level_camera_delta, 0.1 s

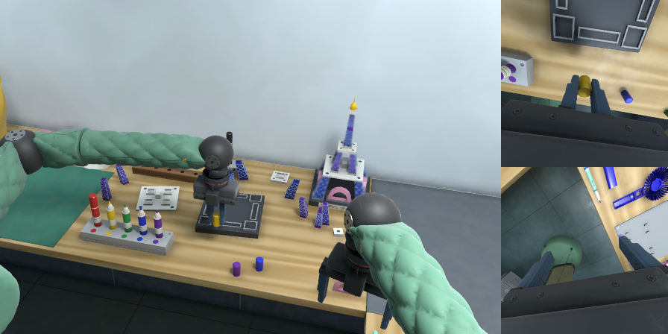R 209 718 623, 0 100 0, 88 0 -48, 110. L -66 867 1048, 0 100 0, 97 0 -22, 20. Base. Camera 1767, 2 55 83, 100 -3 0

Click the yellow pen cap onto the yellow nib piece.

R499500500500500500500 L457471505500500500480 B500500500
